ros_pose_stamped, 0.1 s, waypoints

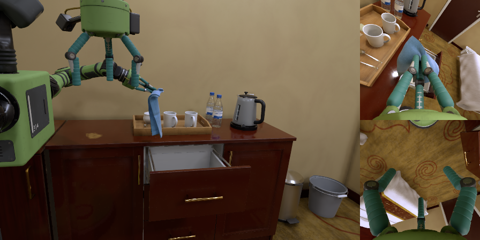R 348 -281 603, 0 0 -100, 0 100 0, 102. L 509 375 499, 89 11 -44, 42 -53 73, 7. Camera 384 -742 659, 23 94 -26, 97 -22 5
right_pose: {position: {x: 0.3484, y: -0.2806, z: 0.6026}, orientation: {x: 0.000, y: 1.000, z: 0.000, w: 0.000}}
right_gripper: {position: 0.1019}
left_pose: {position: {x: 0.5092, y: 0.3754, z: 0.4990}, orientation: {x: 0.728, y: 0.434, z: 0.487, w: 0.213}}
left_gripper: {position: 0.0066}

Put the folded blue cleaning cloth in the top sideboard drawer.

right_pose: {position: {x: 0.3490, y: -0.2808, z: 0.6031}, orientation: {x: 0.000, y: 1.000, z: 0.000, w: 0.000}}
left_pose: {position: {x: 0.5241, y: 0.3517, z: 0.4790}, orientation: {x: 0.737, y: 0.447, z: 0.473, w: 0.182}}
left_gripper: {position: 0.0046}
